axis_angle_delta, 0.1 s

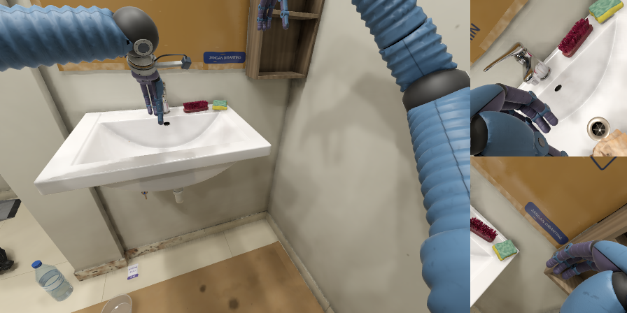R 730 -387 1352, 0 0 -100, 100 0 0, 116, tips 15 -27 139, 23 111 142, 6 111 142, -11 112 137. L 731 -29 1104, 0 -1 -100, -100 0 0, 62, tips 15 -3 143, 23 -80 142, 6 -80 142, -10 -80 137. Camera 129 -35 1319, 78 -33 -53, -36 -93 4

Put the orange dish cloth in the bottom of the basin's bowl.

right position: 0.0 0.0 0.0; rotation: -0.62 0.78 0.13 0.1
left position: -1.5 1.0 2.7; rotation: 0.69 0.72 -0.07 0.2; gripper: 6.2; thumb: 0.0 0.0 0.0; index: 0.0 0.0 0.0; middle: 0.0 0.0 0.0
